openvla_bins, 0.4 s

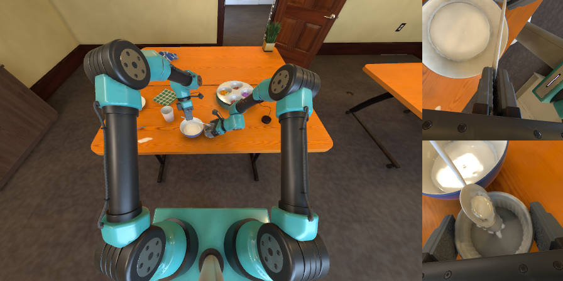R -4 -76 915, -78 12 62, 31 -78 54, 89. L -125 -131 814, 15 84 52, 40 43 -81, 6. Camera 750, 0 -57 -82

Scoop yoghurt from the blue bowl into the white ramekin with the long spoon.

128 128 128 128 128 128 216 142 120 121 92 83 129 0
